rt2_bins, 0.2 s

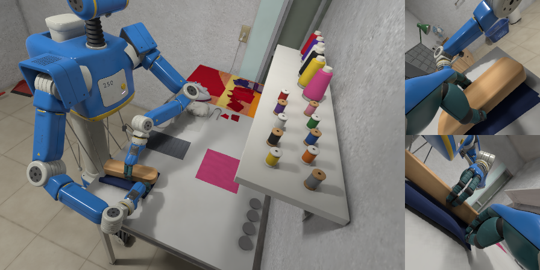R 457 -211 22, -2 58 -82, -2 82 58, 2, tips 15 39 124, 21 56 125, 4 56 126. L 356 -168 56, 0 0 -100, -34 94 0, 61, tips 15 -13 125, 21 -88 125, 4 -89 125. Base. Camera 818 -647 917, -25 69 -68, 87 47 16

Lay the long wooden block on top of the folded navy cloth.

0 128 128 128 128 128 128 244 128 127 128 128 128 128 128 128 128 128 130 123 128 128 128 134 128 128 128 128 128 128 128 128 128 128 128 128
